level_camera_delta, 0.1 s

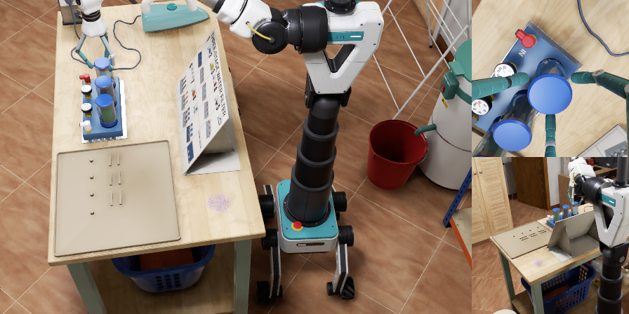R -455 1410 1536, 0 100 -1, 95 0 32, 65, tips 0 -39 199, 33 19 199, -34 20 199. Base. Camera 2414, 1 78 62, 100 -1 0

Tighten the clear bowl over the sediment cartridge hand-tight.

R500500500500499500501t500501500i500500500m500500500 B500500500
